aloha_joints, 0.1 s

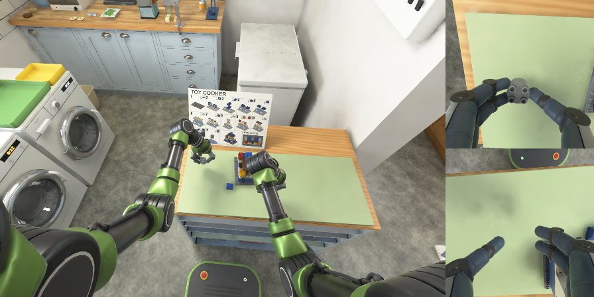R joints -19 4 94 -41 -106 -83, 475 -162 98, 1 -1 -100, -5 100 -1, 42, tips 0 -30 145, 12 29 146, -12 29 146. L joints 0 23 67 40 -91 89, 602 146 87, 0 0 -100, -3 -100 0, 24, tips 0 20 145, 12 -21 147, -12 -20 147. Torso joints 820. Base. Camera 106 7 934, 56 5 -83, 9 -100 0
[-0.009, 0.394, 1.175, 0.695, -1.581, 1.553, 0.19, 0.000, 0.020, 0.145, 0.012, -0.021, 0.147, -0.012, -0.020, 0.147, -0.328, 0.071, 1.642, -0.710, -1.851, -1.446, 0.34, 0.000, -0.030, 0.145, 0.012, 0.029, 0.146, -0.012, 0.029, 0.146, 0.820, 0.000, 0.000, 0.000]

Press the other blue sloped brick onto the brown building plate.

[0.040, 0.414, 1.141, 0.692, -1.597, 1.514, 0.07, 0.000, 0.014, 0.143, 0.012, -0.014, 0.145, -0.012, -0.014, 0.145, -0.438, 0.103, 1.580, -0.683, -1.888, -1.349, 0.33, 0.000, -0.030, 0.145, 0.012, 0.029, 0.146, -0.012, 0.029, 0.146, 0.820, 0.000, 0.000, 0.000]
